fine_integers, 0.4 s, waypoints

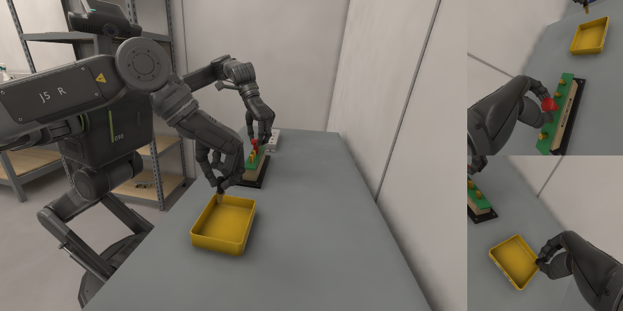R 572 -231 144, 0 -1 -100, 90 43 -1, 4, tips 14 36 124, 24 55 124, 6 55 125, -10 43 56, -22 42 51. L 549 104 110, 0 0 -100, -81 59 0, 28, tips 15 -25 124, 23 -68 125, 6 -68 125, -10 -43 56, -22 -42 51. Base. Camera 725 -554 351, -33 85 -40, 93 36 0
57187,-23053,14362,-16731,-26581,109,402,1375,3595,12365,2377,5508,12439,559,5486,12532,-986,4320,5572,-2189,4216,5113,54854,10417,11015,-14257,27978,64,2759,1539,-2546,12401,2337,-6821,12503,613,-6790,12468,-971,-4315,5558,-2201,-4166,5098,0,0,0

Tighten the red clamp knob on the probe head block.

57193,-23044,14389,-16726,-26576,93,0,1328,4582,12061,2272,5071,12269,547,4943,12349,-997,4347,5555,-2130,4149,5169,54872,10379,10906,-2775,31274,-24,1298,1911,-6060,10998,2113,-5057,11916,593,-5208,11884,-980,-4338,5540,-2146,-4091,5125,-7,-7,-1
